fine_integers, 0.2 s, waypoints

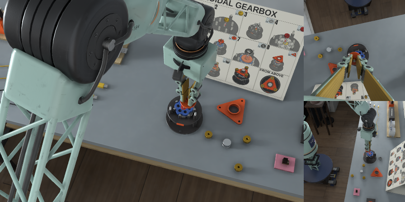R 779 -199 173, -1 -1 -100, 33 94 -1, 15. Camera 158 -328 1204, 48 19 -86, 29 -96 -6
77884,-19903,17345,-5268,-30847,139,1466

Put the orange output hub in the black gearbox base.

79368,-18575,14345,-6236,-30811,-20,0
